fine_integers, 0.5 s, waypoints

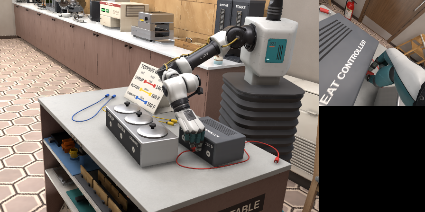R 464 -428 51, -4 9 -100, 90 44 0, 2, tips 15 34 125, 17 57 126, 6 45 63, -10 43 56, -22 42 51. Base. Camera 1598 -714 600, -94 12 -33, 12 99 5
46392,-42837,5107,-16206,-25934,-785,201,1514,3391,12488,1653,5680,12580,640,4503,6271,-996,4270,5572,-2205,4167,5070,0,0,0

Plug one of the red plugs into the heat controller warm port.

46245,-42366,5000,-16197,-25929,-787,0,1577,4358,12165,1754,4753,12236,639,4453,6921,-996,4120,6122,-2105,4017,5570,-7,2,0
